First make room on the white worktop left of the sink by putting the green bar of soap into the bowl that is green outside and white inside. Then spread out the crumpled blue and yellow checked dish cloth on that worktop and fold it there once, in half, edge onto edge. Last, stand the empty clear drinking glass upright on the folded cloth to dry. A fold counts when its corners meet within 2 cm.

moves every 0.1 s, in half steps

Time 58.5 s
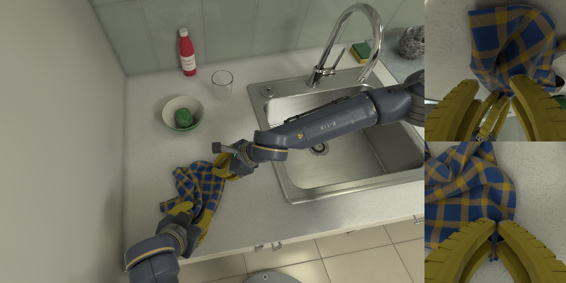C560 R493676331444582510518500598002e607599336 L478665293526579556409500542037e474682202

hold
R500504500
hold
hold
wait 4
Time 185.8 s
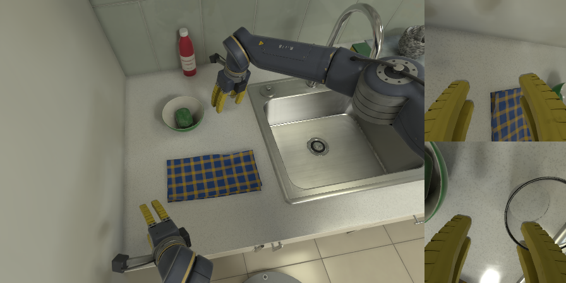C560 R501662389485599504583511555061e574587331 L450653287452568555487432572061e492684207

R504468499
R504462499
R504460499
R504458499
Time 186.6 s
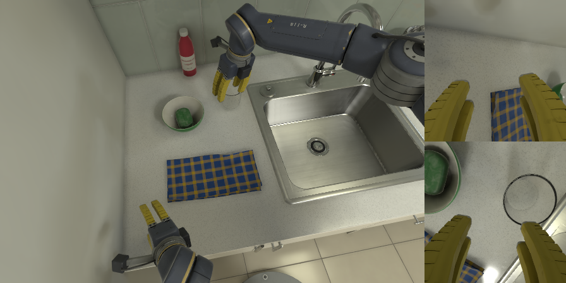C560 R503646388484599505583511555061e580577333 L450653287452568555487432572061e492684207

hold
hold
hold
R501502506504500501540
R502502514510500504540
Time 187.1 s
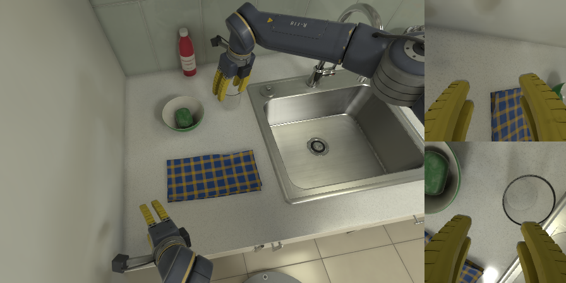C560 R503646389484599505583510555061e580577333 L450653287452568555487432572061e492684207

R504504525513500504540
R505506531517498505540
R504508535521498506539
R506508537523500506500
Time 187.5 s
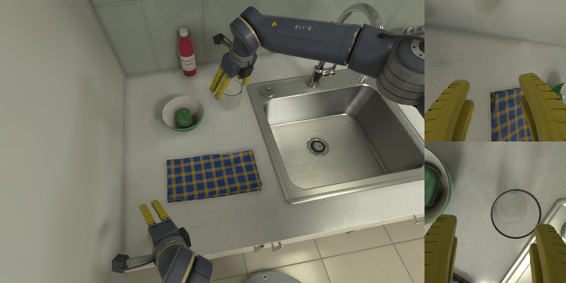C560 R503647394481597515582507557090e584578335 L450653287452568555487432572061e492684207

R506508537521500506500
R505506533519498505500
R504504527515498505500
R503504519512500504500
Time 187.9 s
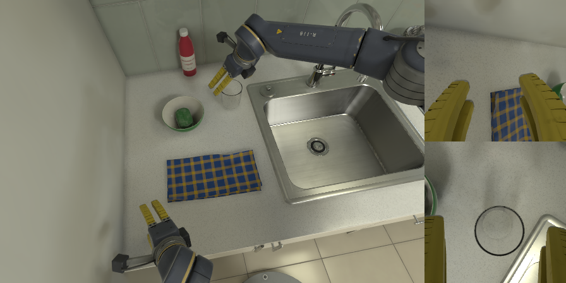C560 R505649402477593529582502558110e588579336 L450653287452568555487432572061e492684207

R500502510
R501500504502500500500
hold
R500500500
hold
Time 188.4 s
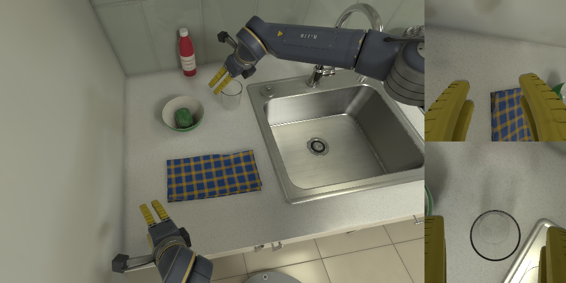C560 R505649404476591533582501558110e589580336 L450653287452568555487432572061e492684207

R500508500
R500518500
R500530500
R500536500
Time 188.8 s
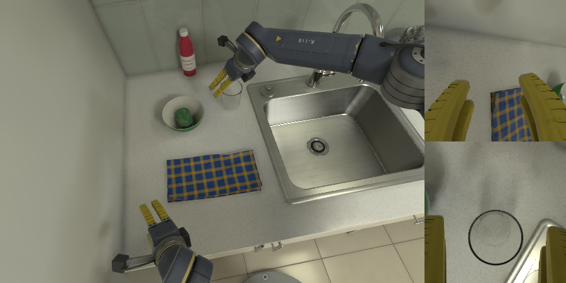C560 R505654404476591533582501558110e588582335 L450653286452568555487432572061e492684207

R500542500
R500544500
R498544500
R500540500
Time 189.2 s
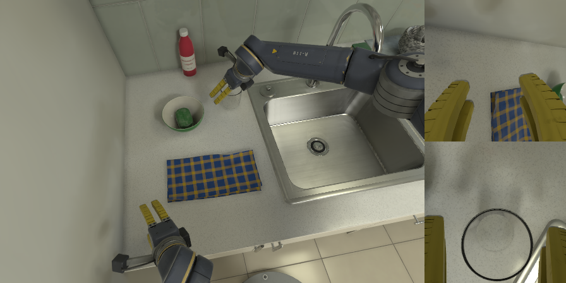C560 R505663404476591533582501558110e587588335 L450653287452568555487432572061e492684207

R500532500
R502524500
R500510500
hold
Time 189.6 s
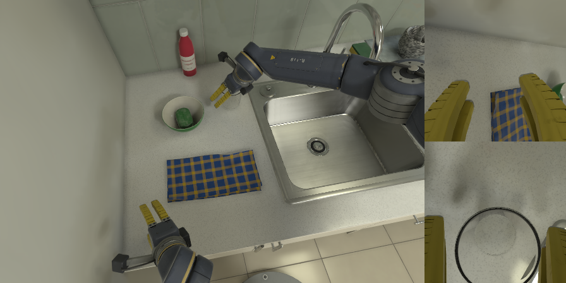C560 R505667404476591533582501558110e586591334 L450653287452568555487432572061e492684207

hold
R500500500500500500460
R502500500500500500460
R500500500500500500460
hold
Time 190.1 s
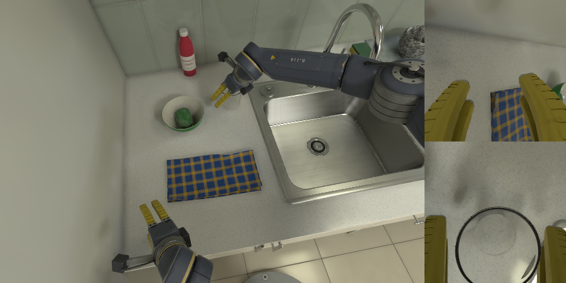C560 R505667404476591533582501558102e586591334 L450653287452568555487432572061e492684207

R500500500500500500460
R500502500500500500464
R500502500
hold
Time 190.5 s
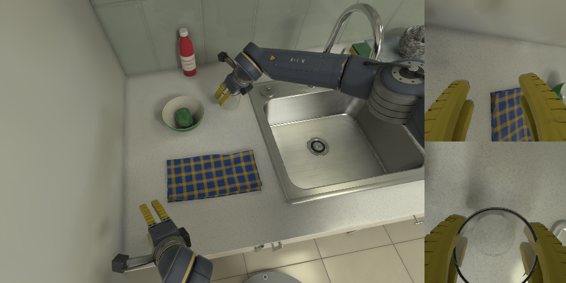C560 R505667404476591533582500558072e586591334 L450653287452568555487432572061e492684207

hold
hold
R501490496
R502478490
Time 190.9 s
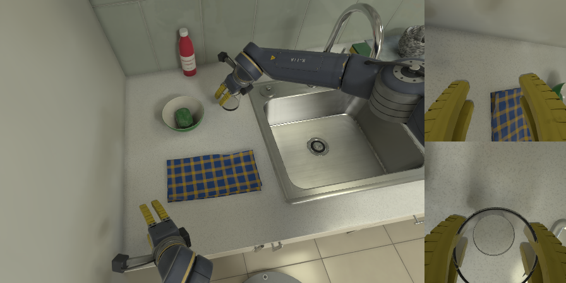C560 R505666403476591533582500558071e586591334 L450653287452568555487432572061e492684207

R504464488
R502456486
R502460486
R502470490
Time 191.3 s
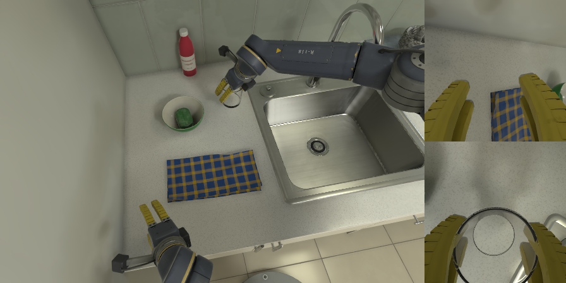C560 R505658400476591533582500558071e591585336 L450653287452568556487432572061e492684207

R501484494
hold
hold
hold
R501496482
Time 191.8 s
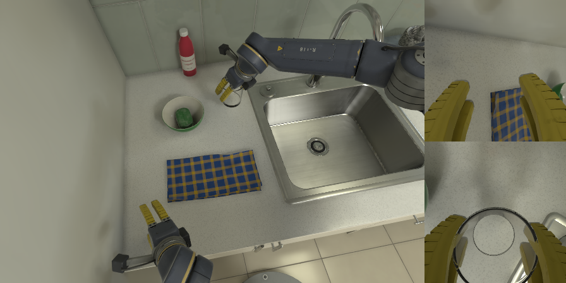C560 R506657400476591533582501558071e591584336 L450653287452568555487432572061e492684207

R501494460
R503490436
R502490417
R496490402498498500500
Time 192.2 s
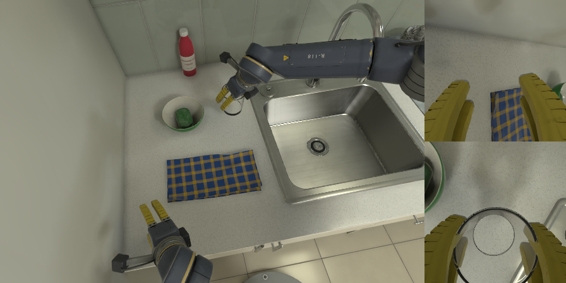C560 R506656389476591534582500558071e598580338 L450653287452568556487432572061e492684207

R489490399498496500500
R477494399498492498500
R466498401498488498500
R454500401498486500500
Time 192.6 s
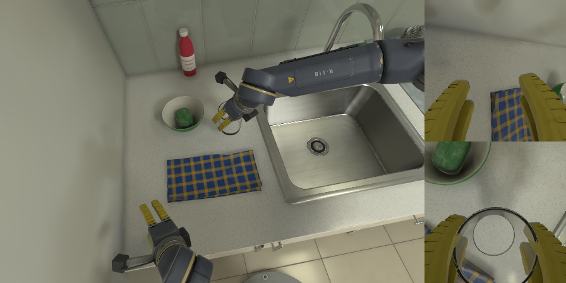C560 R502654365474591532578500562071e599576338 L450653287452568555487432572061e492684207

R450502402500486500500
R448502402500484500500
R450502402500484500500
R451502407498484500500
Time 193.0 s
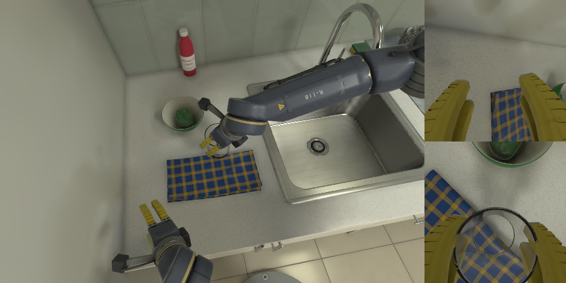C560 R492655346471591530572500570071e590576336 L450653287452568555487432572061e492684207

R454506413498486500500
R463514431500490500500
R476522451500492500500
R487530471
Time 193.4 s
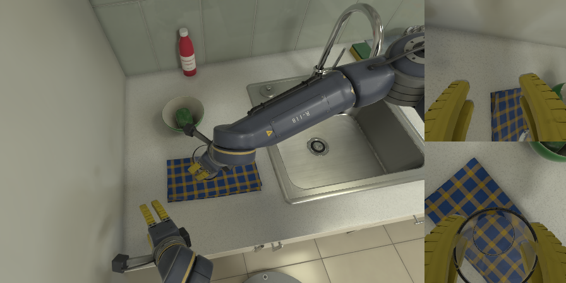C560 R483658328469591527565500576071e581578334 L450653287452568555487432572061e492684207

R494534487e487518496
R499530496500498500500
R500520500
hold
